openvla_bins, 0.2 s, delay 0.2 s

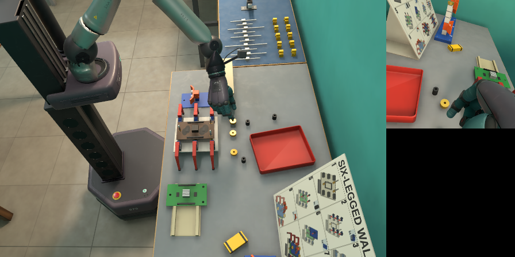R 140 -59 1080, 46 61 65, -23 78 -57, 18, tips 15 24 124, 15 70 126, 6 43 74, -10 40 66, -22 39 59. Base. Camera 972, -12 -57 -81

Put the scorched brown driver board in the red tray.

94 138 124 133 101 130 50 128 128 128 128 128 128 128 128 128 128 128 128 128 128 128 128 128 128
